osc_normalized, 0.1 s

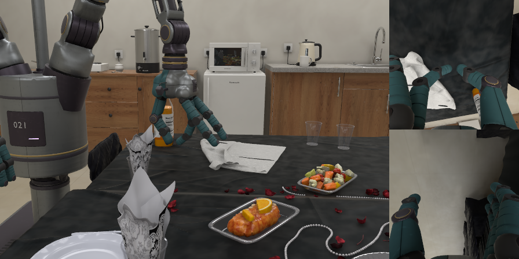R 742 125 49, 0 0 -100, 0 100 0, 202, tips 0 -119 232, 37 116 235, 0 116 235, -37 116 235. L 321 612 49, 0 -1 -100, -31 -95 1, 13, tips 0 23 231, 37 -157 213, 0 -19 233, -37 -163 207. Camera 1581 775 364, -97 -7 -22, -8 100 0

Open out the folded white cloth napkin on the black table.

[0.000, 0.000, 0.000, 0.000, 0.000, 0.000, -1.00, 0.000, 0.000, 0.000, 0.000, 0.000, 0.000, 0.000, 0.000, 0.000, 0.000, 0.000, 0.000, -0.019, 0.105, 0.090, 0.000, 0.000, 0.000, 0.93, 0.000, -0.027, -0.010, 0.000, 0.013, 0.013, 0.000, 0.044, -0.017, 0.000, 0.025, 0.019]
